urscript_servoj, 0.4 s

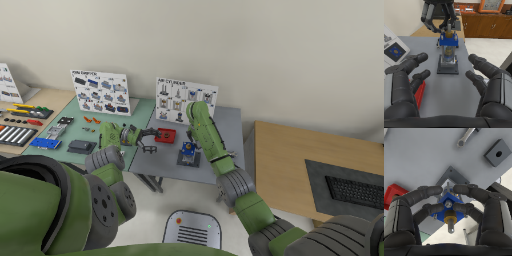R joints -30 4 56 46 129 135 -60, 495 44 152, 0 -1 -100, -77 -64 1, 15, tips 18 -15 131, 18 16 130, -18 16 131, -18 -16 131. L joints 39 16 46 8 134 -165 41, 461 259 160, 0 -97 -26, -100 0 0, 72, tips 18 44 147, 18 -44 147, -18 -43 147, -18 44 146. Torso joints 809. Base. Camera 106 13 827, 58 8 -81, 14 -99 0
servoj([-0.5294, 0.0696, 0.9732, 0.8089, 2.2579, 2.3554, -1.0469]) # right
rq_move(225) # right
set_thumb([0.018, -0.015, 0.131]) # right
set_index([0.018, 0.016, 0.130]) # right
set_middle([-0.018, 0.016, 0.131]) # right
set_ring([-0.018, -0.016, 0.131]) # right
servoj([0.6736, 0.2793, 0.8014, 0.1321, 2.3457, -2.8805, 0.7234]) # left
rq_move(109) # left
set_thumb([0.018, 0.044, 0.147]) # left
set_index([0.018, -0.044, 0.147]) # left
set_middle([-0.018, -0.043, 0.147]) # left
set_ring([-0.018, 0.044, 0.146]) # left
set_torso([0.809])
set_base([0.000, 0.000, 0.0000])

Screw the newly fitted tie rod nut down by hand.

servoj([-0.5396, 0.0963, 1.0220, 0.6924, 2.3061, 2.2854, -1.5954]) # right
rq_move(224) # right
set_thumb([0.018, -0.015, 0.130]) # right
set_index([0.018, 0.016, 0.131]) # right
servoj([0.6736, 0.2783, 0.8033, 0.1316, 2.3461, -2.8810, 0.7237]) # left
rq_move(110) # left
set_middle([-0.018, -0.044, 0.147]) # left
set_ring([-0.018, 0.044, 0.147]) # left
set_base([0.000, 0.000, 0.0002])
